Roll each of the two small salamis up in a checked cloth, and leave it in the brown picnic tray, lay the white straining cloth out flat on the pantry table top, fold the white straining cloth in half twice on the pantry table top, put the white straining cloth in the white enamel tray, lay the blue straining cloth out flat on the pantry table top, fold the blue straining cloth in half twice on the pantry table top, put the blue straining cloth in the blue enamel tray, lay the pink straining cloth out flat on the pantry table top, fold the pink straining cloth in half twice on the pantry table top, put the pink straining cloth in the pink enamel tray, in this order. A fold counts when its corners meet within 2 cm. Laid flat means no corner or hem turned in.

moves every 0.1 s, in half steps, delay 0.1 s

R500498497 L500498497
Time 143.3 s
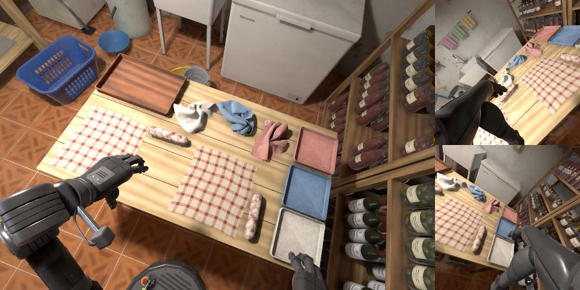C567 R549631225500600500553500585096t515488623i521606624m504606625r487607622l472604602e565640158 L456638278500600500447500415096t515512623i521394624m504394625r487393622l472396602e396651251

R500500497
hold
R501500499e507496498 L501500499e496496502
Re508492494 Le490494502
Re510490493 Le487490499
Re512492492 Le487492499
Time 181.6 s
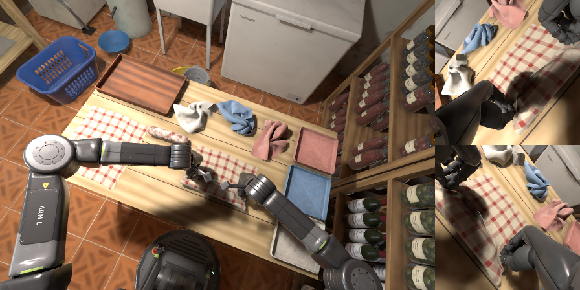C567 R542705286497593463508537593000t514539625i521550625m504549626r487547622l473549609e595641221 L493705305479593469446463424000t514462623i521452625m504451625r487453622l472451609e414628292

hold
hold
R506488500t501512496i499495498m500497498r500502500l499502500e500490500 L496488504t501497499i500502499m500499500r500498500l500499501
R511478502t501502498i500504500m499506499r500508500l499505500e505484494 L491476510501500499500t501503500i500493501m500492501r500491501l499493501
R516466504506500500500t501491499i500513501m500513500r499518500l498517501e509480490 L485464516506500497500t501509501i501485502m500484501r500484501l499485501
R516462501510500498500t501487499i500517500m500516499r500515500l500518500 L479462516508500494500t501512501i501480502m500484500r500481501l500483500
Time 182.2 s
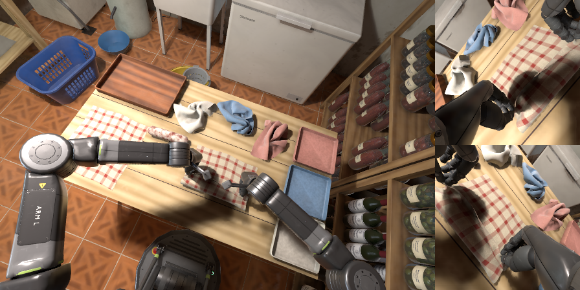C567 R544702286497593464508536593000t514539624i521552626m504552626r487551622l472552609e595640221 L492702307479593470446463424000t515463623i521449625m504447625r487448622l472447610e413627292

R517456502513500498500t500486500i500515499m500513499r501508499l501513500 L480456519510500493500i500486500m500489500r501488499
R514456502511500500500t500493500i500507499m500507499r501507500l501507499 L478454518510500493500r500494499l501493499
R511460500511500500500i500502500r500505500 L478456515512500492500r500498499
R507462493514500499500m500501501 L472460512512500492500r500499500
R499470483517500499500 L465468506514500491500
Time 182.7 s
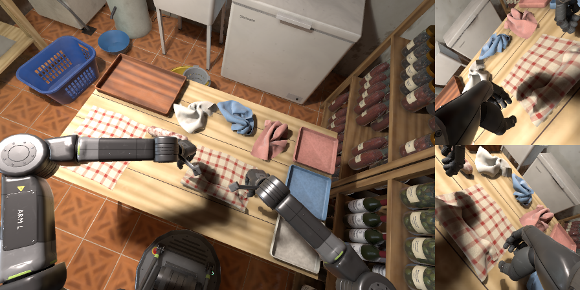C567 R548692287498596474508526596027t515526624i521568625m504567625r488567622l472570609e599636216 L486692312485597479444474421026t515474624i521433625m504433625r487432621l472431609e404623289

R491478475518500498500 L458472502515500489500e441492478
R485482469521500498500 L453474498515500489500e437494474
R483482468520500499500 L452474499515500489500e437498471
R486482468520500499500 L453476498517500488500e432504467
R486482471518500498500 L456476498517500488500e436506466
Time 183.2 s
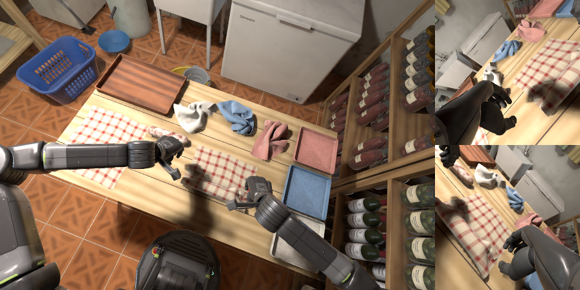C567 R545687281499600491508509599027t515526624i521567625m504568626r487568622l472570609e603635209 L476685313494600492442490419026t515474624i521433625m504433625r488432622l472431609e389621284

R489486476514500499500 L465480497511500491500e455504472
R494490483508500500500 L474486498507500495500
R497494492
L497498500501500499500
R500498497500500500500 L501498499
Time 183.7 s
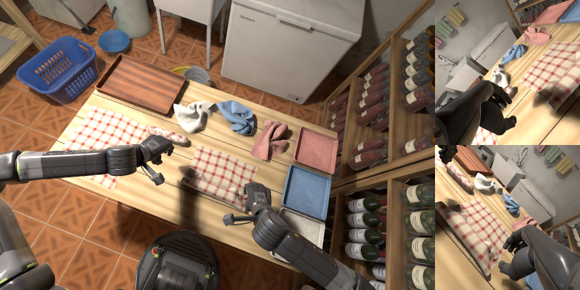C567 R544684278500600500509500600027t515526624i521567625m504568626r487568622l472570609e605635204 L469682313500600500442500418026t515474624i521433625m504433625r488432622l472431609e378622277

hold
R500498497
L500498497
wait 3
Rt504502501i500504501 L500498497
Rt527514498i501523500m500512503r500505501l500501500
Rt546533486i503548492m500542502r499520503l497510500
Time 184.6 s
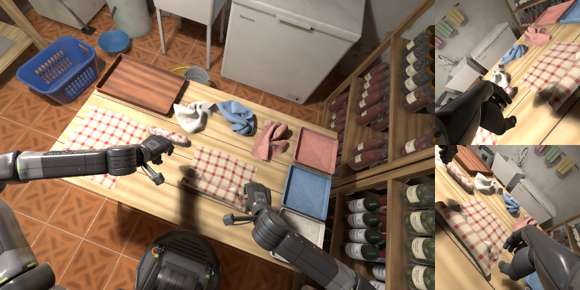C567 R544684278500600500509500600027t516526624i521568626m504568626r487568622l472570609e605635204 L469682313500600500442500418026t515474624i521433625m504433625r488432622l472431609e378622277

Rt546551469i504559480m500571487r497547497l492526495
Rt522559457i504548476m500567476r496560484l490541485
Rt495549462i503527481m501540479r497553475l492538481
Rt486529477i501512489r498530479
Rt492510492i501507494m500507493
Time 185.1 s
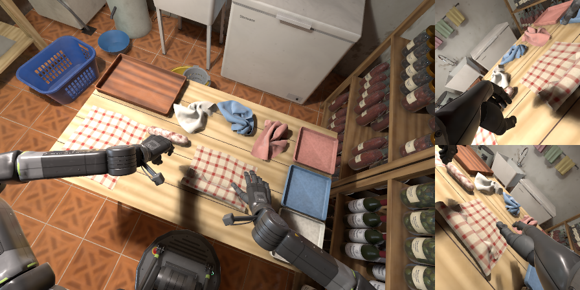C567 R544684278500600500509500600035t568592583i526636604m504646609r483631610l462610597e605635204 L469682313500600500442500418026t515474624i521433625m504433625r488432622l472431609e378622277

Rt495503499r499505495l499506494
Rt509493503i500502498m500501498r500502498l499503497
Ri500501498m500501498r500501498
Rt510495499l500501499
Rt511497495i500500499m500501499r500501499
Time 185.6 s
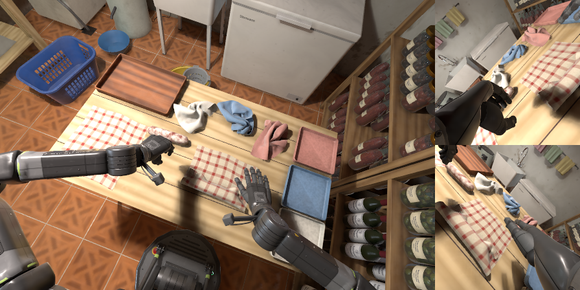C567 R544684278500600500509500600034t564598578i527643597m504652604r482644598l460622587e605635204 L469682313500600500442500418026t515474624i521433625m504433625r488432622l472431609e378622277

Rt511496495r500499501
Rt510495496l500501499
Rt509495497i500499502m500501500r500500501
Rt507495498r500500501
Ri500499501r500501499l499501499
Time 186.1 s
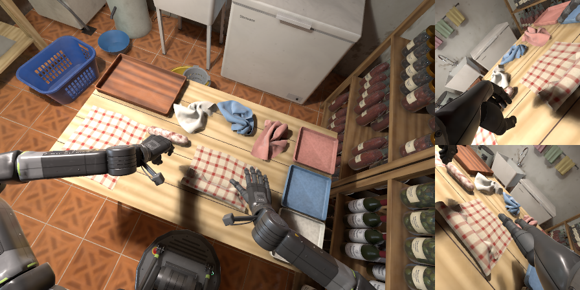C567 R544684278500600500509500600041t579592572i527643597m504653602r482644598l460623585e605635204 L469682313500600500442500418026t515474624i521433625m504433625r488432622l472431609e378622277

Rt508493498i500501499m500501498r500501498
Rt509492499r500501498
Rt509492499i500501499l500501499
Rt508492499m500502498
R499500499t508491498m500502498r500499501l500501499
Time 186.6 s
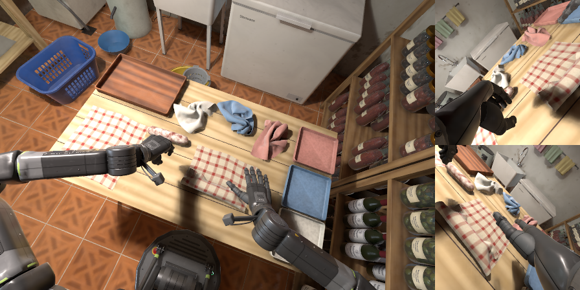C567 R544684278500600500509500600051t591582570i527644597m504652604r482645597l460624584e605635204 L469682313500600500442500418026t515474624i521433625m504433625r488432622l472431609e378622277

R486508498506502500500t508493496l500501499
R472518495510506498500t508491497m500501498
R456528492515508495500t507491497l500501499
R449532491518510495500t507492496r500500501l500501499e476528543
R443536491521510495500t507492495m500502498
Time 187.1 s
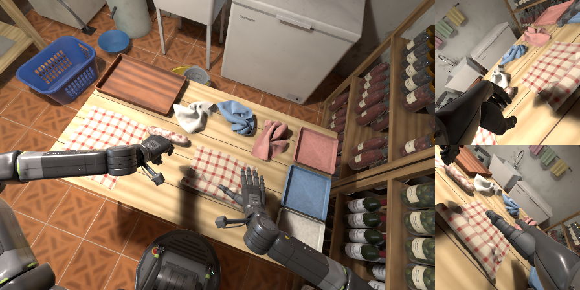C567 R540687277501600505511495599062t601571566i527643597m504653603r482644598l460625583e603638208 L469682313500600500442500418026t515474624i521433625m504433625r488432622l472431609e378622277

R443536491521510495500t506491496m500502498r500501500l500501499
R443536491520510496500t506491496
R443536491520510496500t506491496m500501498r500501498
R443538491520510496500t506490495m500501498r500501498
R443538491518510495500t505490495e436554552
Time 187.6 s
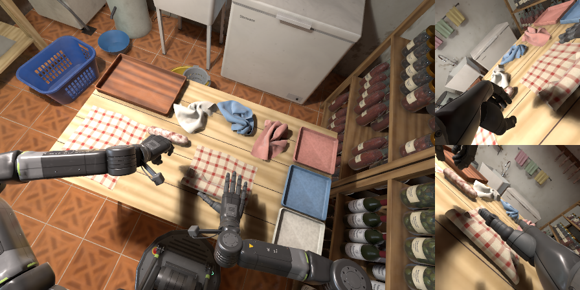C567 R524697276507597523520476595076t612557559i527643597m504654602r482645598l460626581e593650221 L469682313500600500442500418026t515474624i521433625m504433625r488432622l472431609e378622277

R444536492518510495500t505490495m500502498r500502498e430552547
R443538491521510495500t504490495m500502498r500502498e425554543
R443540491521512495500t504490495e424558536
R450540492520510496500t503490496m500501498r500501498e426554527
R463546493514506497500t503489495r500501498e445546512
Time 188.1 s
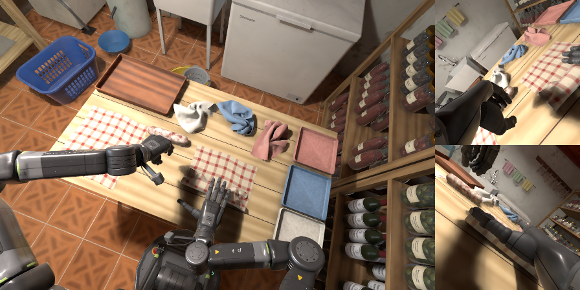C567 R510707275514591539528459587091t619542552i527643597m504654602r483645598l460626581e575665232 L469682313500600500442500418026t515474624i521433625m504433625r488432622l472431609e378622277

R479554494507504498500t502490495e465538500
R493544496t502489495m500502498r500502498
R498532496t502489495m500502498r500502498
R501516499t502490494
Rt501490494m500502498r500501498
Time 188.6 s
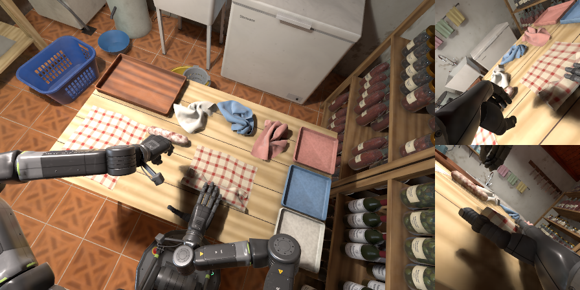C567 R504718275516588544530453583096t622526545i527643597m504653603r483645598l460626581e567673233 L469682313500600500442500418026t515474624i521433625m504433625r488432622l472431609e378622277

Rt500490495r499501498
Rt500489495m500501498
Rt500491496
R503502497t500494495
R501506496t500495497m500502498
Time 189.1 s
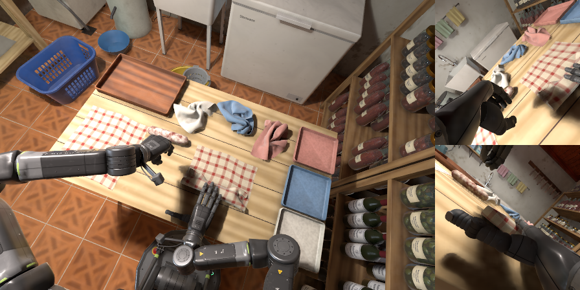C567 R504719275517588545530452583096t623511537i527644596m504654601r482645597l460626581e567674233 L469682313500600500442500418026t515474624i521433625m504433625r488432622l472431609e378622277

R500508497
R501508499t499495499
Rt499496499r500502498
R503504497t499496498m500502498
Rt500499498
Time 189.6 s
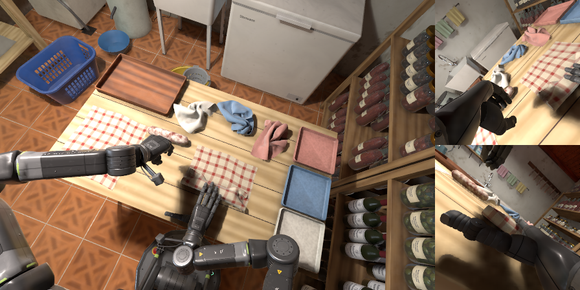C567 R504720275517587545530452582096t623506534i526645595m504655600r482647596l460626581e566674233 L469682313500600500442500418026t515474624i521433625m504433625r488432622l472431609e378622277

Rr500501498
R504502504
R508502512m500499501r500501498
R511502521t500499501
R512502525m500499502e509486505
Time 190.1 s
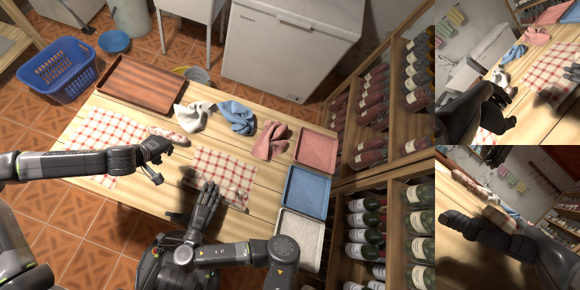C567 R505720276517588545530452582096t623505532i527645594m504656599r482647595l460626581e567674233 L469682313500600500442500418026t515474624i521433625m504433625r488432622l472431609e378622277

R512502528m500498502
R514502529r499501498
R514502529m500499500
R513500531m500500501
R513498531
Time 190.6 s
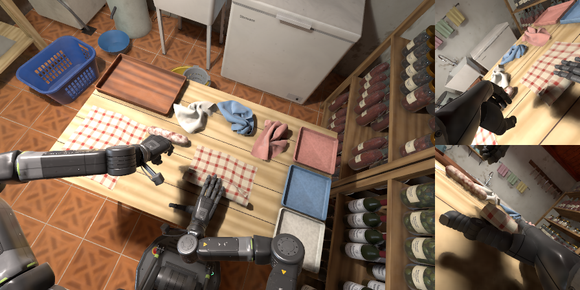C567 R508720283517588545530452583096t623506535i527644596m504654601r482648594l460626581e569671233 L469682313500600500442500418026t515474624i521433625m504433625r488432622l472431609e378622277

R513498531e506486503
R512498528m500501498e504484504
R512498528r500502498
R511500521m500502498
R509500514
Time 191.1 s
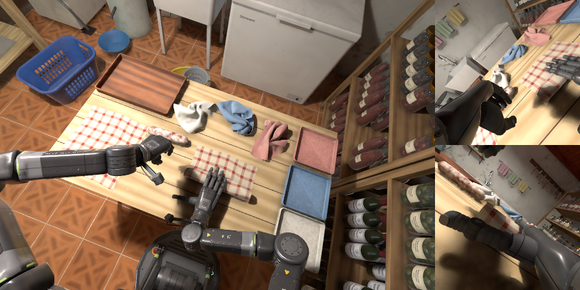C567 R510720291517588544530453583096t623506535i527643597m504654602r482647595l460626581e570668234 L469682313500600500442500418026t515474624i521433625m504433625r488432622l472431609e378622277

Rr501500500
Rm500501498r500499501
hold
Rm501500500r500499502
Rm500498503r500498503
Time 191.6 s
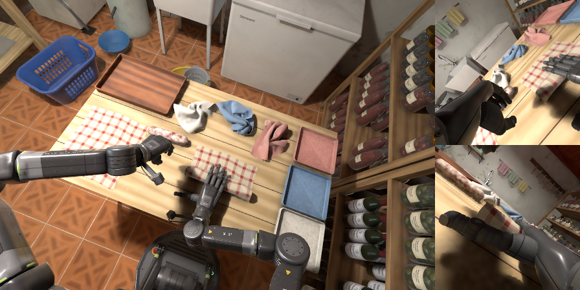C567 R511720293516588544530453583096t623506534i527643597m504655600r482648594l460626581e570668234 L469682313500600500442500418026t515474624i521433625m504433625r488432622l472431609e378622277

Rr500498502
Rm500499501r500500499
R501496499m500501498
Rm500501498r500502498
Rm500499501
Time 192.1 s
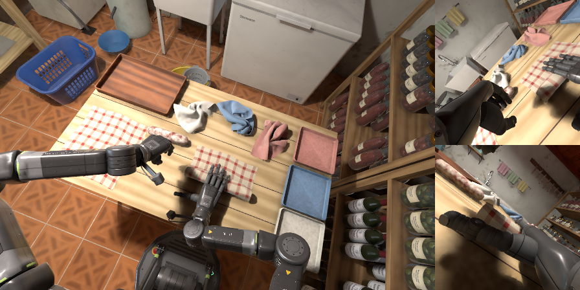C567 R511720293516588544530453583096t623505534i527643597m504654601r482645598l460626581e570668234 L469682313500600500442500418026t515474624i521433625m504433625r488432622l472431609e378622277

hold
Rr500501498
Rr500501498
Rr500500499
Rr500498502
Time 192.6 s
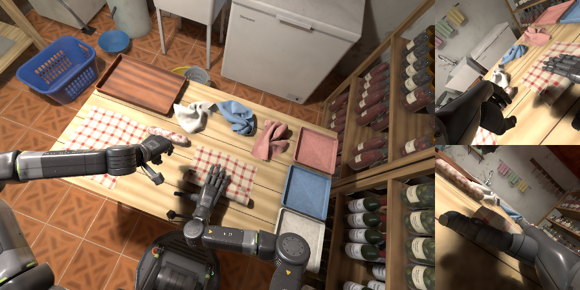C567 R511720293516588544530453583096t623505534i527643597m504653602r482647595l460626581e571668234 L469682313500600500442500418026t515474624i521433625m504433625r488432622l472431609e378622277

hold
hold
Rr500499501
hold
hold
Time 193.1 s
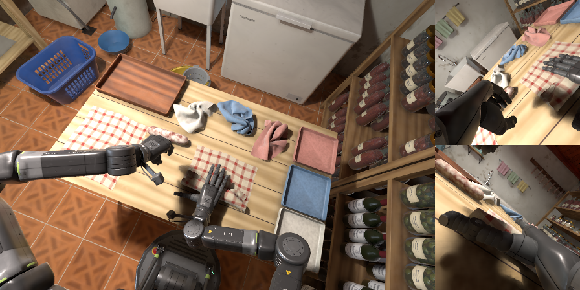C567 R511720293516588544530453583096t623505534i527643597m504653602r482645597l460626581e571668234 L469682313500600500442500418026t515474624i521433625m504433625r488432622l472431609e378622277

Rr500499501
hold
hold
hold
R503508500r500500501
R504518501
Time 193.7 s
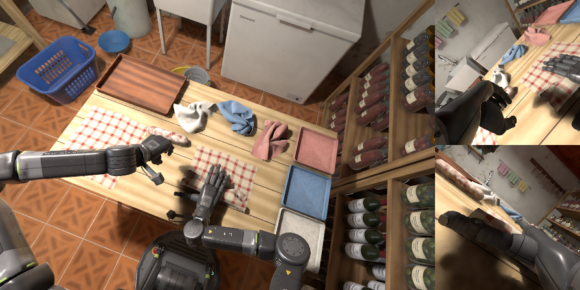C567 R511720293516588544530453583096t623505534i527643597m504653602r482644598l460626581e571668234 L469682313500600500442500418026t515474624i521433625m504433625r488432622l472431609e378622277

R503516500r500501500
Rr500501499
Rr500501498
Rr500501498
Rr500502498
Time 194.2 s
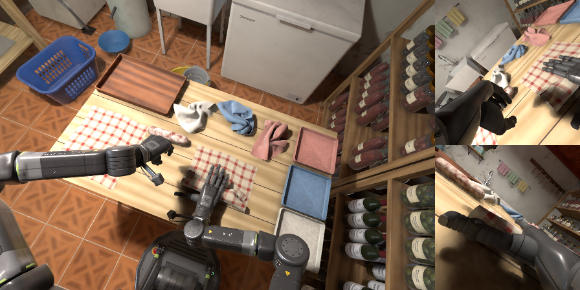C567 R511722294516588545530453583096t623505534i527643597m504653602r482644599l460626581e570669234 L469682313500600500442500418026t515474624i521433625m504433625r488432622l472431609e378622277

Rr500502498
R504508504
R507508510r500501498
R511508518
R514510526e499492507
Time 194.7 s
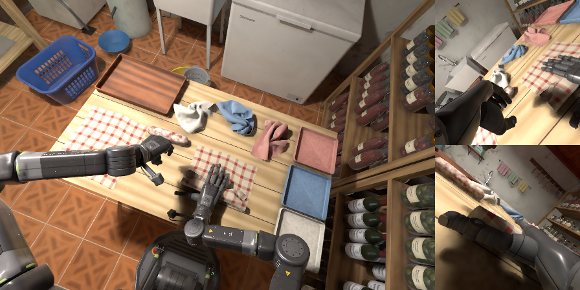C567 R512721295516588545530453583096t623505534i527643597m504653602r482645598l460626581e570668234 L469682313500600500442500418026t515474624i521433625m504433625r488432622l472431609e378622277

R514510532r500502498
R514512532r500502498
R514512532
R514512529r500501498
R512508528r500501498
